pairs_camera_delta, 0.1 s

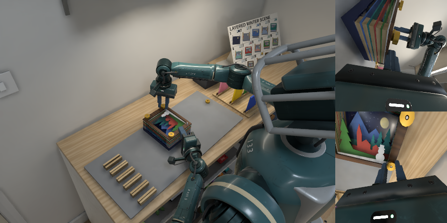R -20 -29 1182, -3 72 69, -96 -22 19, 22. L 57 78 1080, -28 -63 73, 2 -76 -65, 0. Base. Camera 1694, 3 -72 -69

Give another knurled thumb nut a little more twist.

R: position x=+0 y=+1 z=+1 grip=+14 | L: position x=-1 y=+5 z=+4 rotation rx=-1.1 ry=+0.1 rz=-0.3 grip=+1
